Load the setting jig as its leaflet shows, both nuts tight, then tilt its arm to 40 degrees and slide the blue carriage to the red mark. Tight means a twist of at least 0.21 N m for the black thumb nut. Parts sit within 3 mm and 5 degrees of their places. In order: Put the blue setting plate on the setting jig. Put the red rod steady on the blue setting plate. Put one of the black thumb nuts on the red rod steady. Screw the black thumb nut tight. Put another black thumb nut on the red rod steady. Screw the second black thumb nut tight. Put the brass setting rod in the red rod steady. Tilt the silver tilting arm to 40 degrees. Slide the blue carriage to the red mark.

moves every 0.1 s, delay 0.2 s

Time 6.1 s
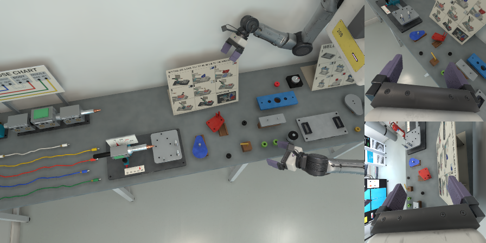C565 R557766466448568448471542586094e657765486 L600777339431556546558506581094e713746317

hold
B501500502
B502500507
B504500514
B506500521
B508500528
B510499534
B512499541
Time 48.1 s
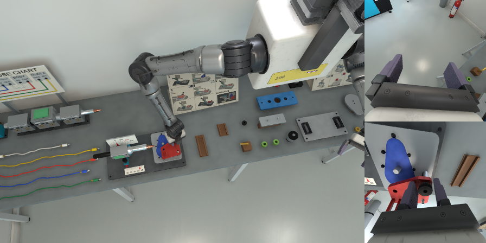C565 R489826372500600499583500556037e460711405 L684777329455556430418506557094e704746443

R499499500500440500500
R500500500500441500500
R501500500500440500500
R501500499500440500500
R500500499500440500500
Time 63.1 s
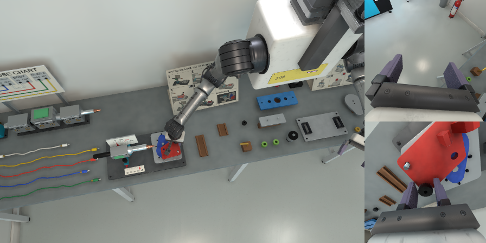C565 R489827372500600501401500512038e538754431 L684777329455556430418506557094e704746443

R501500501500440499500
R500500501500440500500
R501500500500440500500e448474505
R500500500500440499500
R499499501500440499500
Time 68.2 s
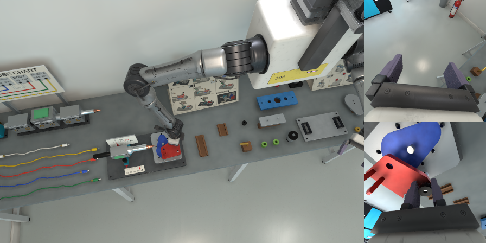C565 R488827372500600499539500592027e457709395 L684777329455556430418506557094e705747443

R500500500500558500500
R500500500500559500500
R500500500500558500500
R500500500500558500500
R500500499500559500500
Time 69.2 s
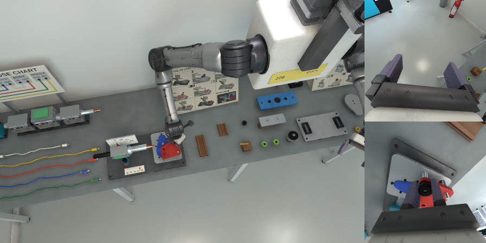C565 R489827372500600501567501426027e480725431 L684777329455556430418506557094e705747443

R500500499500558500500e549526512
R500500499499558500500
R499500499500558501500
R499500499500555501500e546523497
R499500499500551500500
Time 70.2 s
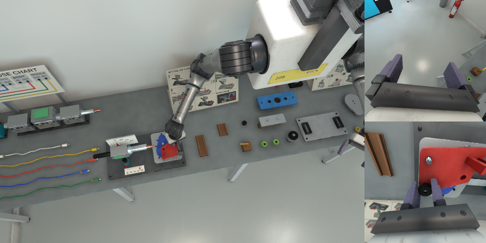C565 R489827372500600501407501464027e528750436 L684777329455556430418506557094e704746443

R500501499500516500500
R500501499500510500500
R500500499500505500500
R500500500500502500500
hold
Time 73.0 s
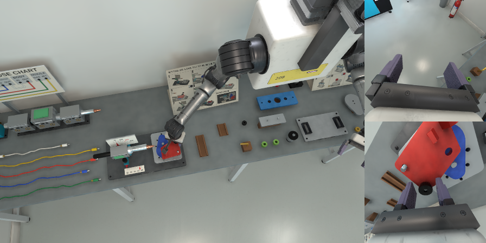C565 R489826372500600500405500533046e542756429 L684777329455556430418506557094e705747443

R543489517500473500500e502473542
R551497520500464500500e498469544
R552502520500459499500e498471538
R549505518500457499500e497475530
R546506517500457499500e492477525
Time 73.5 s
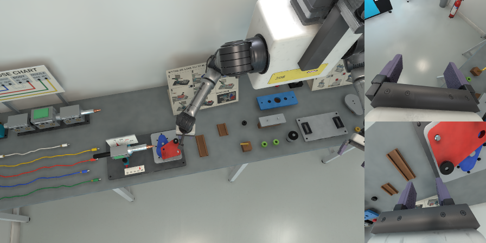C565 R507819379500600500400500492046e544743447 L684777329455556430418505557094e704746443

R543507517500457500500e488480520
R542508515500457500500e484483516
R540508515500457499500
R539508515500457499500
R539509515500457500500
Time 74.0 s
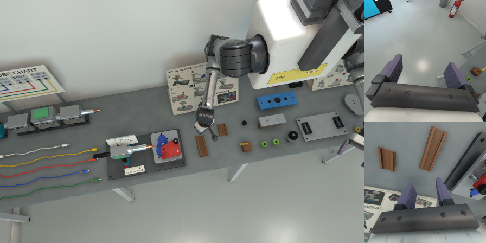C565 R528822387499600501429500430046e540735456 L684777329455556430418506557094e705747443

R539510515500458500500e479497499
R538510514500458499500
R537511514500458499500
R540512514500457499500
R542512515500457500500e487512486
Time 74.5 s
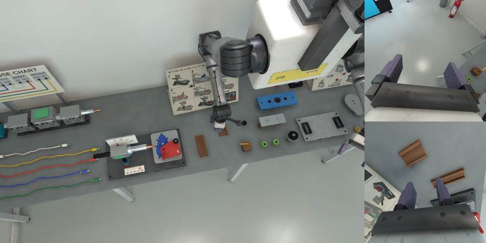C565 R550827395499600500506500400046e529732457 L684777329455556430418506557094e704746443

R542513516500458500500e490515483
R543515516500458500500
R546517517501459499500
R548519518501461499500
R544520516500470499500
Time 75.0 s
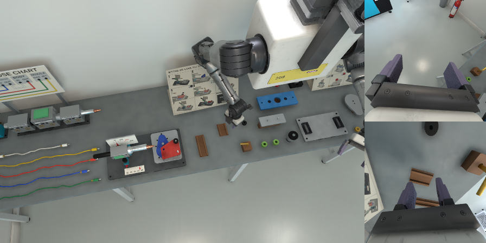C565 R570833402499600499569500427046e525738450 L684777329455556430418506557094e704746443

R537519513500480500500
R524515509500490500500e515511488
R513510504e508507492
R504506502
R503503501
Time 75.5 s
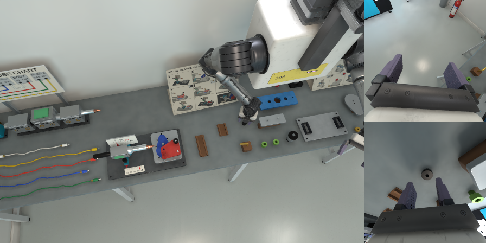C565 R591844410500600499595500467046e534748441 L684777329456556430418506557094e704746443

hold
hold
hold
R499505500
R499511501501500500500
R500518500
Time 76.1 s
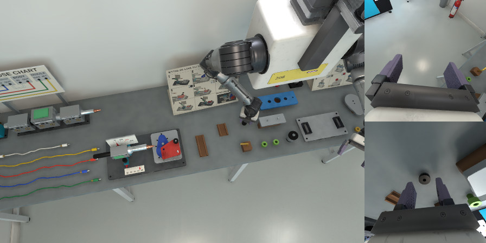C565 R591845410500600500594500467046e535748441 L684777329455556430418506557094e704746443

R500521500
R500517500
R500510501
R500504500
hold
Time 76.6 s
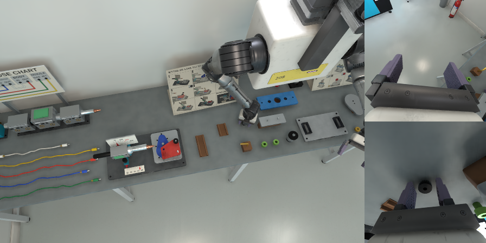C565 R591853411500600500594500467046e538751437 L684777329455556430418506557094e704746443

R500500500
R500500500500499500500
hold
R500500500
R500500500500500500460
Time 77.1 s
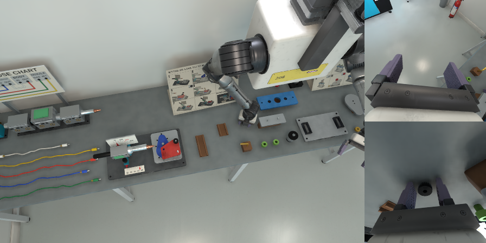C565 R591854411500600500595500468046e538751436 L684777329455556430418506557094e704746443

R500500500500500500460
R500500500500500500460
R500500500500500500460
R500500500500500500466
hold
hold
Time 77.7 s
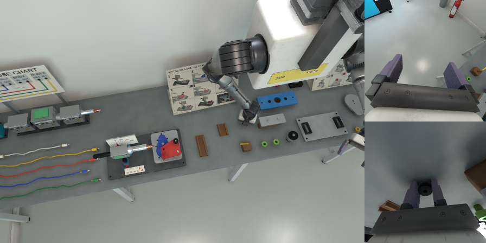C565 R591854411500600500595500468028e538751436 L684777329455556430418506557094e704746443

R500497500
R499493500
R493483497500498500500
R484473493500495500500
R472469485500488500500
R462470480500481500500e447495491
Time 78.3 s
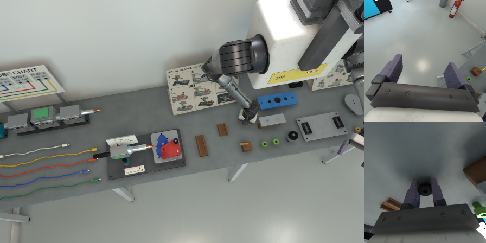C565 R590849410500600500595500470028e533749439 L684777329455556430418506557094e705746443

R455472476500475500500e439496480
R452475475500471500500e437494472
R452478475500468500500
R451480474500466500500
R451481474500465500500
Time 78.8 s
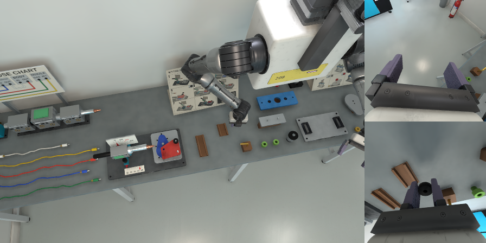C565 R569834399500600500600500509028e503745429 L684777329455556430418506557094e704746443

R450482473500464500500
R450484473500463500500
R450485473500463500500
R450486474500463500500
R450487474500464500500
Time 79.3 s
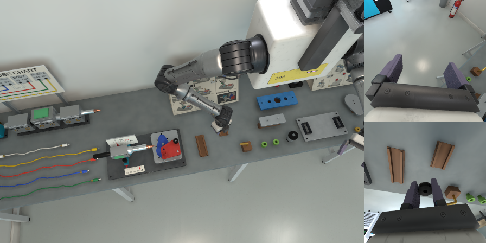C565 R543825385500600500574500567028e475734405 L684777329455556430418506557094e704746443

R450488474500465500500
R449490474500466500500
R449492473500468500500
R449493473500470500500
R449497473500473500500
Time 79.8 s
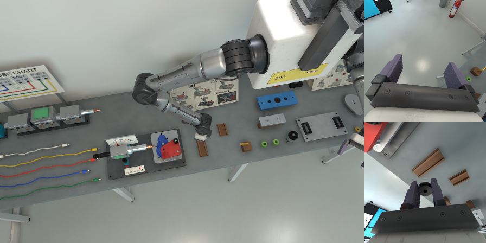C565 R520819373500600500525500597028e461717386 L684777329455556430418506557094e704746443

R451501475500477500500
R461506480500485500500
R473510486500492500500
R486511492
R493509497
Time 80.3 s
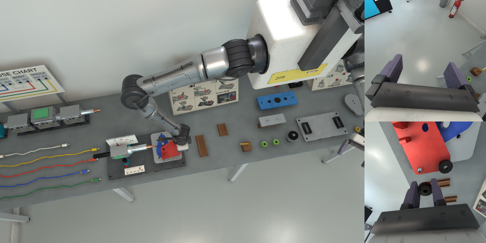C565 R495818360500600500482500598028e455702373 L684777329455556430418506557094e704746443

R497506499
hold
hold
hold
R501502499
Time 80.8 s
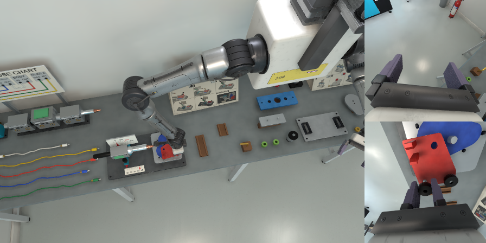C565 R491822358500600500479500598028e456704373 L684777329455556430418506557094e704746443

R501504499
R501506499
R501507500499501500500
R501508500499506500500
R500507500500514500500
R500504500500533500500
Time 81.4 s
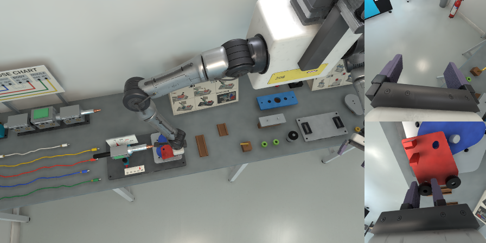C565 R491825358500600500480500598028e457706373 L684777329455556430418506557094e704746443

R500502499500551500500
R500502499500561500500
R500502499500562500500
R500502499499562500500
R500502499499563500500
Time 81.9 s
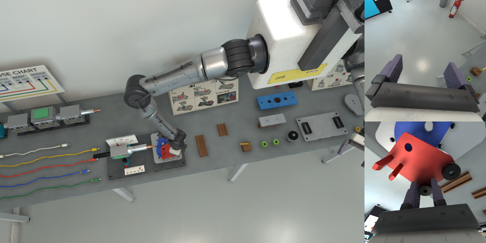C565 R491826358500600500544500590028e457708378 L684777329455556430418505557094e704746443

R500502499499563500500
R500502499499562500500
R500502499499563500500
R500502499499563500500
R500502499499562500500
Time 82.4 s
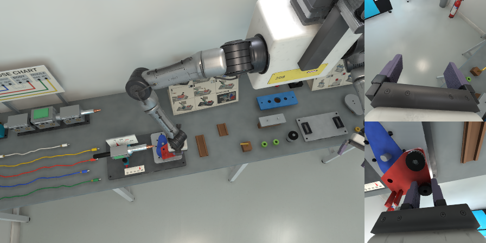C565 R491826358499600500599501490028e459714394 L684777329455556430418505557094e705746443

R500502499499562500500e519521537
R500502499499562500500
R500502498499563500500
R500502498499563500500
R500502499499563500500e539528533
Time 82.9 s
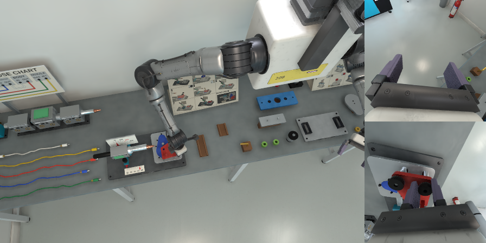C565 R491826358499600500545501411028e467721409 L684777329455556430418506557094e705747443

R500502499499562500500
R500502499499562500500
R500502499499563500500e549530520
R500502499499561500500
R500502498499553500500e560533509
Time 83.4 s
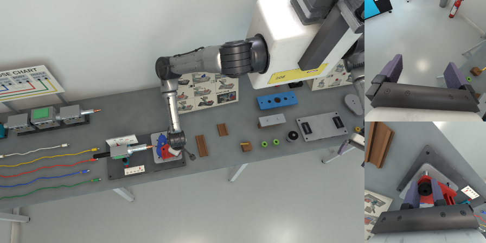C565 R491826358500600501440500420028e487735426 L684777329455556430418506557094e704746443

R500502499499542501500e566534503
R500502499499525501500
Re520509497
hold
hold
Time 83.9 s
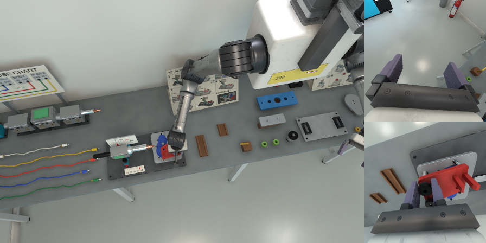C565 R491826358500600501400500490028e513749430 L684777329455556430418506557094e705747443

R500502499500500500510
R500502499500500500509
hold
hold
hold
R500500500
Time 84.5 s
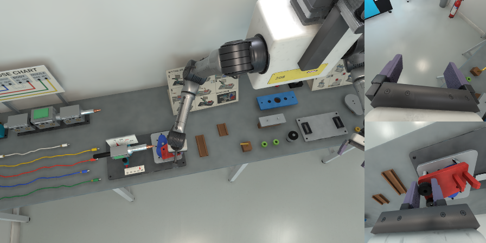C565 R491827358500600501400500492036e515750429 L684777329455556430418506557094e704746443

R500500500500497500500
R500500500500484500500e501500500
R500500500500469500500
R500500500500454500500
R499500500500444500500
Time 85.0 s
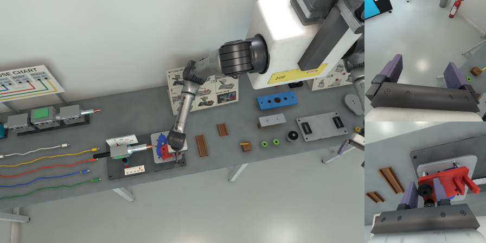C565 R492827357500600500405500470037e513750430 L684777329455556430418506557094e704746443

R499499500500440500500e449474496
R501500500500439500500
R500500501500439500500
R500500500500439500500e451471480
R500499500500439499500
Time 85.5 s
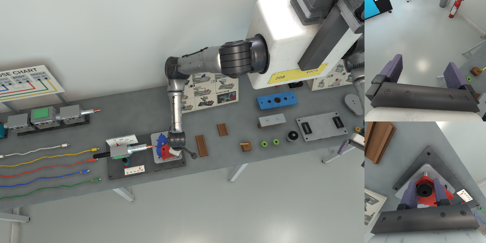C565 R491827358499600500479500402037e489737427 L684777329455556430418506557094e704746443

R500499500500438499500
R500500500500439500500
R500500500501439500500
R500500500501439500500
R500499500500439500500
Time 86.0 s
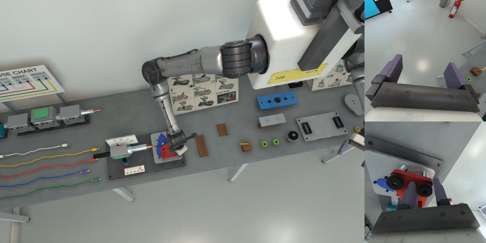C565 R492827358499600499578500438037e468723411 L684777329455556430418506557094e705747443

R500500500500439500500
R500500500500439500500
R499500499501439500500
R500499500501439500500
R500499499500439500500
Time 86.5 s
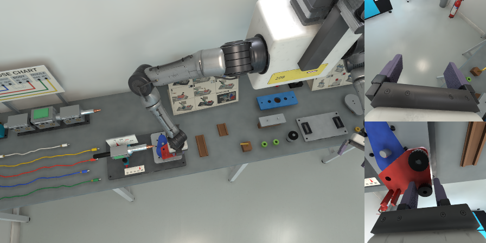C565 R491827358500600499591501542037e459713392 L684777329455556430418506557094e705747443

R500500500500439500500
R500500500501439500500
R500500500501438500500
R500500499500439500500
R500500500500439500500
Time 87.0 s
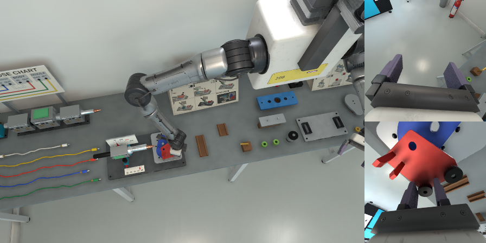C565 R491827358500600500502500600037e457709378 L684777329455556430418506557094e704747443

R500500500500439500500
R500500500500439500500
R500500500500438500500
R500500500500438500500
R500500499500439500500
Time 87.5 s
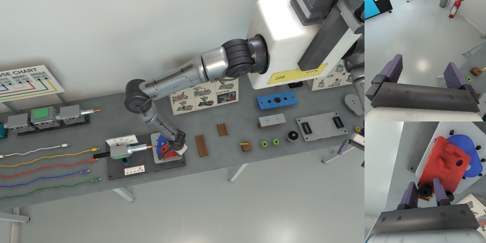C565 R491827358500600500412500547037e458707371 L684777329455556430418506557094e704747443

R500500500500439501500
R500500500500439501500
R501500500500440500500
R500500500501448500500
R500500500501459500500
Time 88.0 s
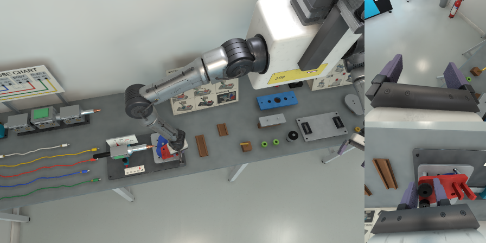C565 R491827358500600500418499443037e459706365 L684777329455556430418506557094e705747443

R500500500500477500500
R500500500500491500500
hold
hold
R500500499500501500463
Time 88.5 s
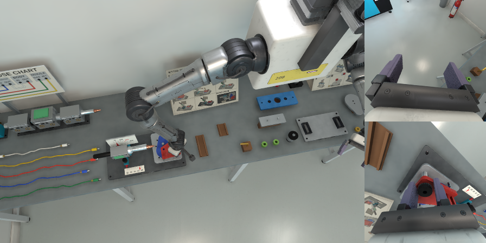C565 R491827358499600500446500416037e459706363 L684777329455556430418506557094e705747443

hold
hold
hold
hold
hold
R500500499499502500500
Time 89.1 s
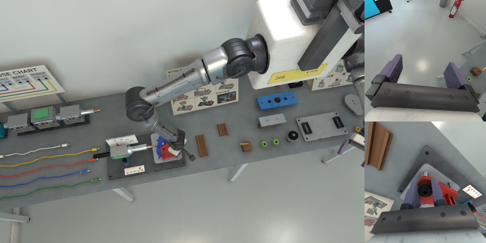C565 R491827358499600501446500416028e459706363 L684777329455556430418506557094e705747443

R500500499499515500500
R500500499500531500500
R500500499500546500500
R500500499499556500500
R500500499500560500500
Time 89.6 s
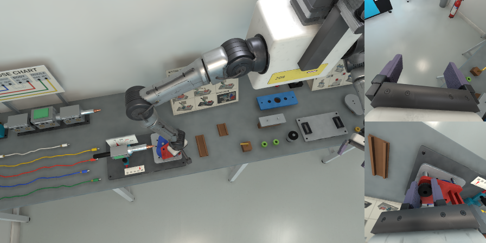C565 R491827358500600501424500436028e459706364 L684777329455556430418506557094e705747443

R500500499500562500500
R500500499500561500500
R500500499500561500500
R500500500500561500500
R500500500500562500500
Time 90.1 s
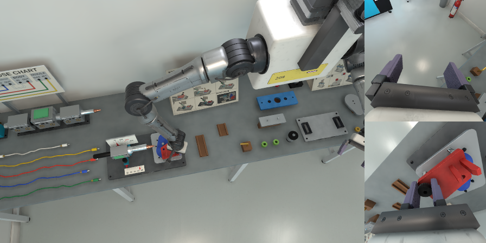C565 R491827358500600501412500547027e458707370 L684777329455556430418506557094e705747443

R500500500500562500500
R500500500500561500500
R500500500500561500500
R500500500500562500500
R500500500500562500500
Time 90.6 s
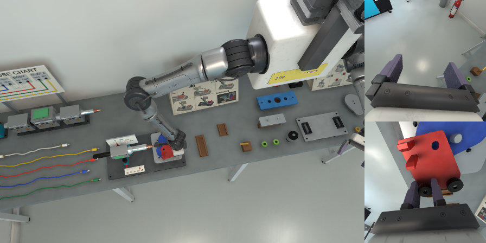C565 R491827358501600500492500600027e457708376 L684777329455556430418506557094e705747443

R500500499500561500500
R500500499500561500500
R500500499500562500500e505510529
R501500499499562500500
R501500499499561500500
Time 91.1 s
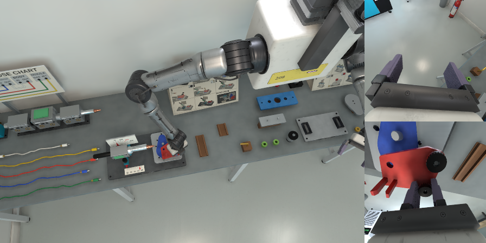C565 R491827358500600500586500551027e458711385 L684777329455556430418506557094e705747443

R501500499500561500500
R501500499500561500500
R500500499499562500500
R500500499499562500500
R500500499499561500500e531524536
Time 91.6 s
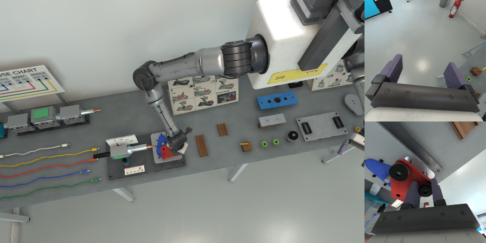C565 R491827358499600500578500437027e466721408 L684777329455556430418506557094e705746443

R500500499500561500500
R500500499500561499500
R500500499499561500500
R500500499499561500500e545528521
R500500499499561500500
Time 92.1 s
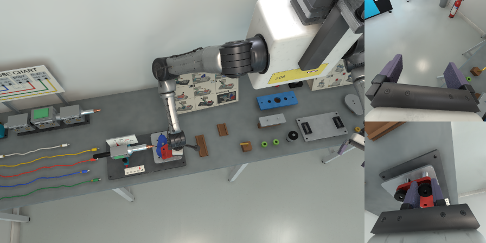C565 R491827358500600500489500401027e481732422 L684777329455556430418506557094e704746443

R500500499499561500500
R500500499499560500500e550526505
R500500499500552500500
R500500499500541500500e547522495
R500500499500523500500
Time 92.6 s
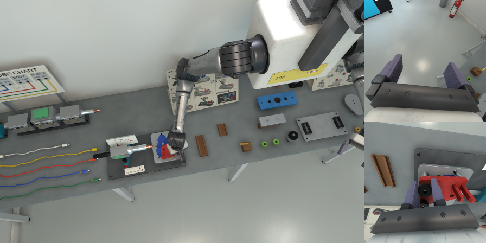C565 R491827358499600501407500463027e506746430 L684777329455556430418506557094e705746443

hold
R500500499499501500500
hold
hold
R500500499500499500500
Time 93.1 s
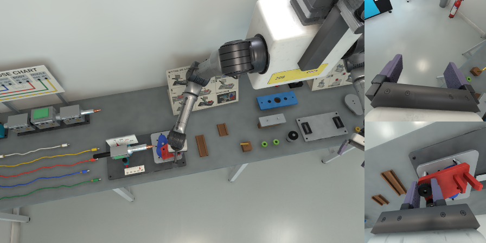C565 R491827358500600500400500492027e519752429 L684777329455556430418506557094e705747443

hold
R500500499500500500510
hold
hold
hold
hold
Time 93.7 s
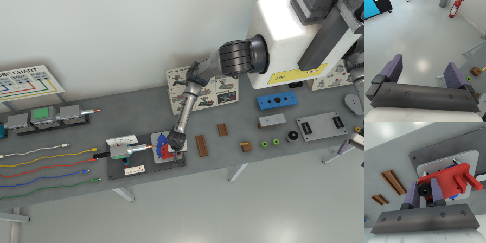C565 R491827358500600501400500492030e519752429 L684777329455556430418506557094e705747443

hold
R500500500500491500500
R500500500500477500500
R499500500500461500500
R500500500500448500500
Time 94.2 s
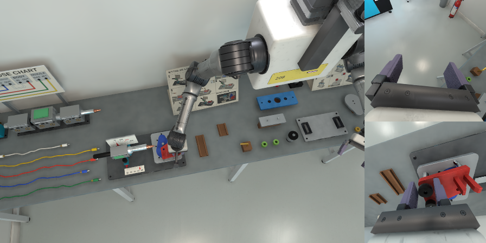C565 R491827358500600501401500483037e518752429 L684777329455556430418506557094e705747443

R500500500500441500500e451475499
R500500500500439500500
R499499500500439500500
R500499501500439499500e450471483
R500500501500439499500
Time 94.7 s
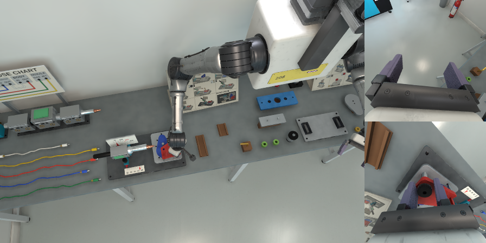C565 R491827357499600500469500405037e492739427 L684777329455556430418506557094e704746443

R500500500500439500500
R501500500500439500500e459472467
R500499500500439500500
R499499500500439500500
R500500499500439500500
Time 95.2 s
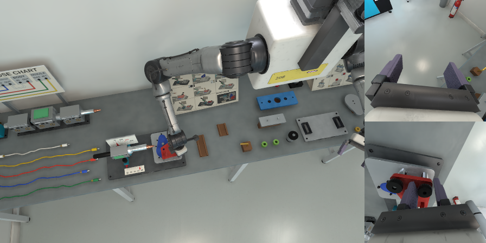C565 R492827358499600499563500422037e474727417 L684777329455556430418506557094e704746443

R500500499501439500500
R499499500501439500500
R500499500500438500500
R500500500500439500500
R500500500501439500500
